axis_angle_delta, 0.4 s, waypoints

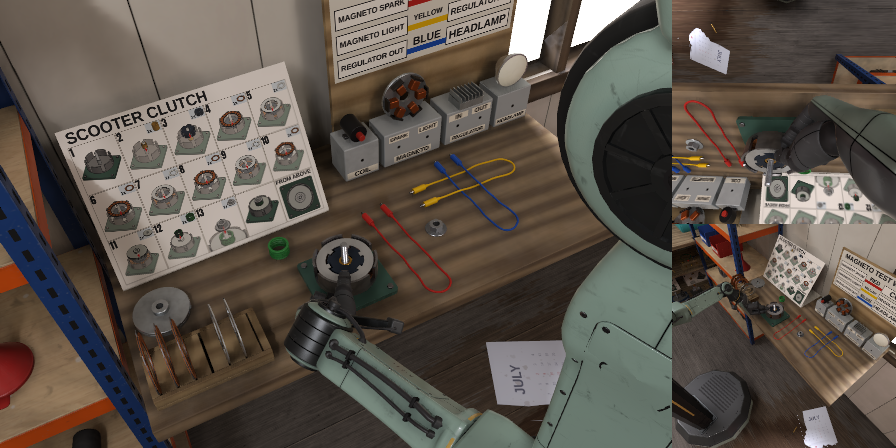R 532 -130 57, 65 -74 -15, 6 25 -97, 0, tips 20 49 148, 22 64 150, 8 54 76, -14 52 67. Camera 29 248 856, 56 -41 -72, -65 -76 -6

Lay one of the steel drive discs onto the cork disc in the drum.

position: -0.1 0.0 -0.5; rotation: 0.68 0.61 -0.42 0.2; thumb: 0.5 1.5 -0.5; index: 0.3 -1.3 -0.6; middle: 0.0 0.0 0.0; ring: 0.0 0.0 0.0
